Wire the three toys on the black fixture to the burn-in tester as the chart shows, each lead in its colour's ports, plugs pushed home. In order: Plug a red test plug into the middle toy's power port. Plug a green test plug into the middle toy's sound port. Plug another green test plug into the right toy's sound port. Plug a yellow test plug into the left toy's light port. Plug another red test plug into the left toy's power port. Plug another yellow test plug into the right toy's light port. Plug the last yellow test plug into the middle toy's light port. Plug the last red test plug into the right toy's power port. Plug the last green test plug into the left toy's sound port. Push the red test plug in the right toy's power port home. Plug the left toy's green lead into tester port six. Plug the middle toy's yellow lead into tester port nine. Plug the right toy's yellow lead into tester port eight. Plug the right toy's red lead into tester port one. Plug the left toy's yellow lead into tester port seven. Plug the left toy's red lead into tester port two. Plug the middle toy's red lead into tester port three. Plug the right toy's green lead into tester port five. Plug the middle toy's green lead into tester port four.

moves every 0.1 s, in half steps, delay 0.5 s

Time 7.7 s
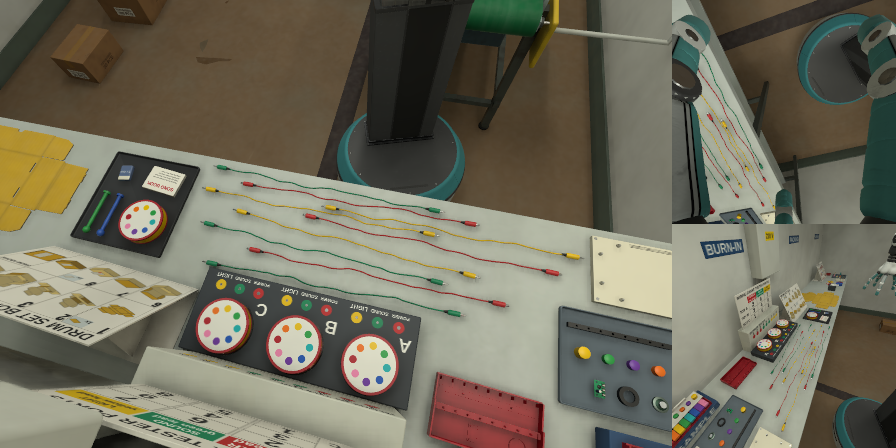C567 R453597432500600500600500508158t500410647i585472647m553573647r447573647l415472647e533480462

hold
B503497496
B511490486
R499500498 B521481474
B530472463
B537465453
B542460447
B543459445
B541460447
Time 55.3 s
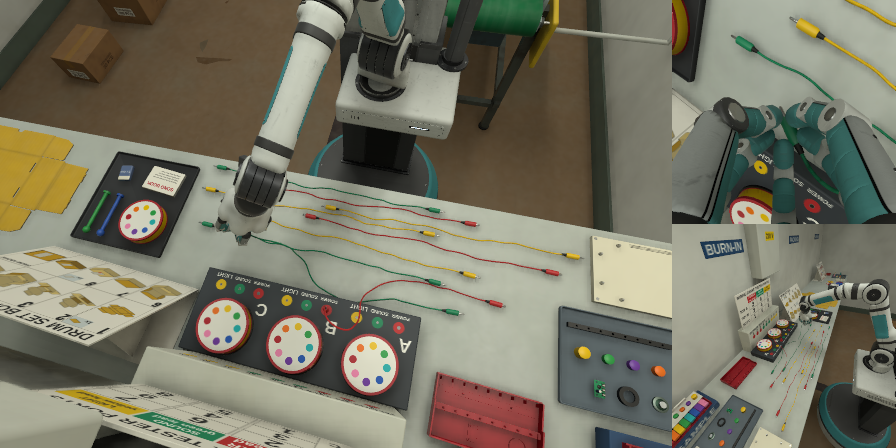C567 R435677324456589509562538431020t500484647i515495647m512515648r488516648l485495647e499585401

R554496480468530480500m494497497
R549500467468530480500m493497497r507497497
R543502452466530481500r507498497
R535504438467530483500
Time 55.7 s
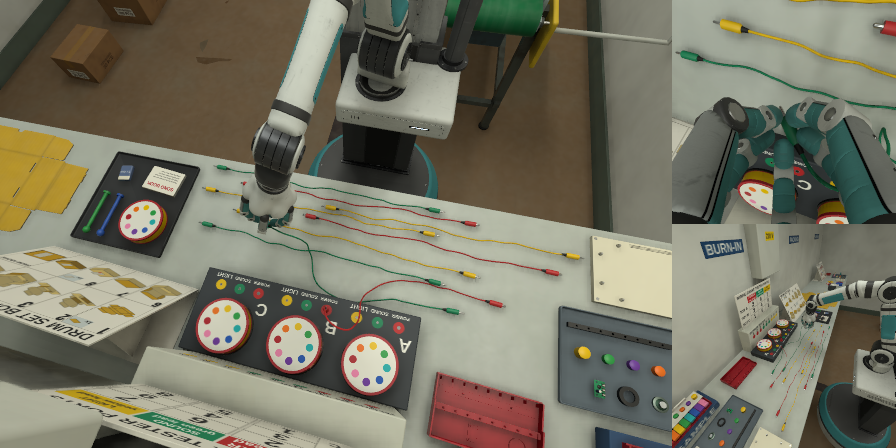C567 R453676327470595492544507411020t500484647i515495647m511515648r489515648l485495647e506579414

R527506422469528482500m492498497
R521510409472524483500r508498497
R515512405472524485500
R514516406472524485500
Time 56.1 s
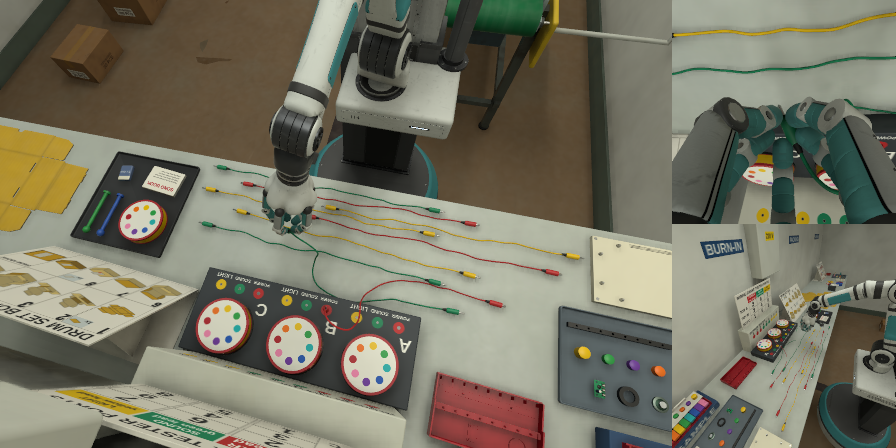C567 R465675322479594474521479405018t500484647i515495647m511513647r489513647l485495647e510577422

R507524417476520488500m491499497
R503532432479516491500r509499497
R498534453487510494500
R495530472492504497500
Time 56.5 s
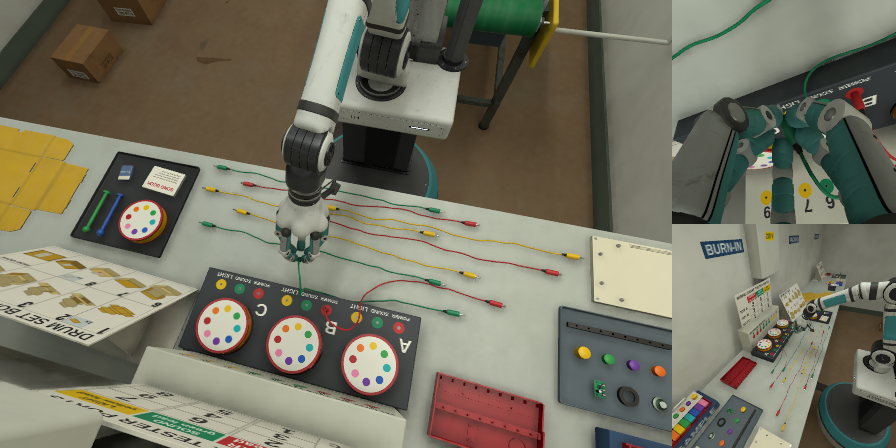C567 R472675304483589458497457410017t500484647i515495647m511513647r489513647l485495647e510578417

R493520488m490499497
Rr510499497
hold
Rm490498496
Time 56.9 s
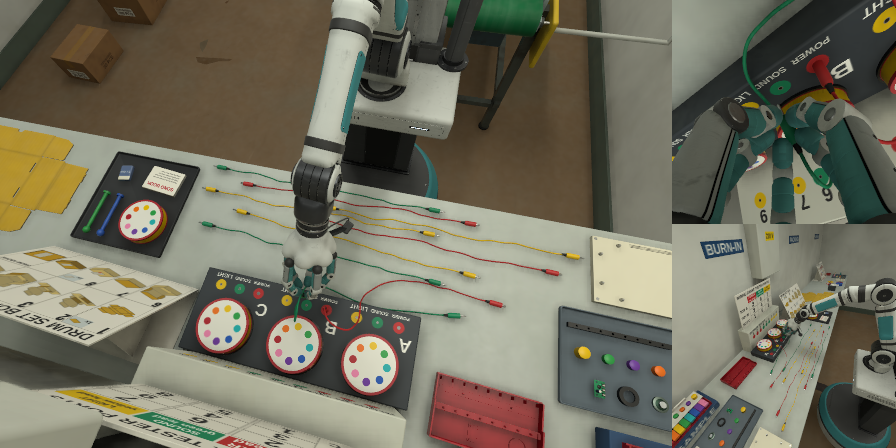C567 R474680288483582446480444420017t500484647i515495647m511513647r489513647l485495647e507581406

hold
Rm489498496r511499496
R493504499
hold
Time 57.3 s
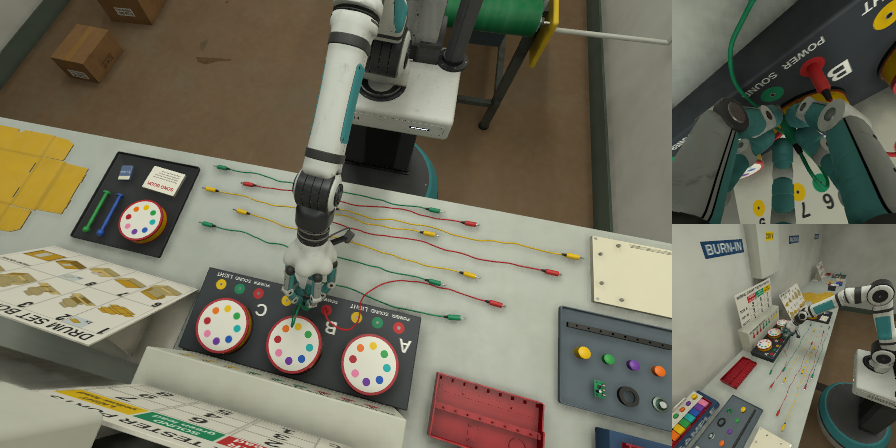C567 R474683285483581444479442422017t500484647i515495647m511513647r489513647l485495647e506583403

hold
R494504500m489498496
Rr512499496
Rm488498496
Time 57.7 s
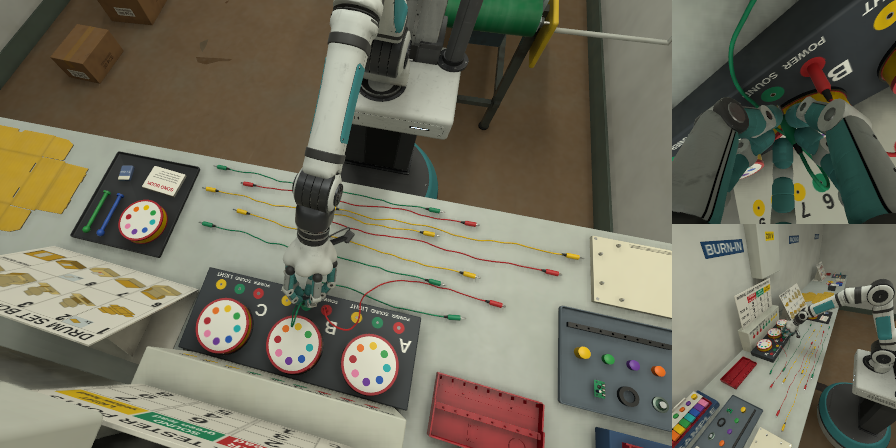C567 R474683285483581444479442421017t500484647i515495647m511513647r489513647l485495647e506583403

Rm488498495r512499495
R493508499
R490514497
R490518497m487499495
R493516499r513499496
R494512500
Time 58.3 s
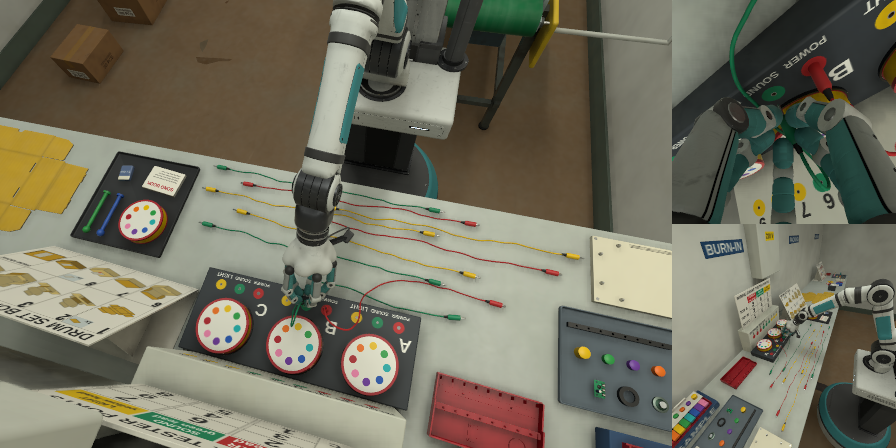C567 R474683285483581444479442421017t500484647i515495647m511513647r489513647l485495647e506583403

R494512500
R494512500
R494510500r514498495
R494510500
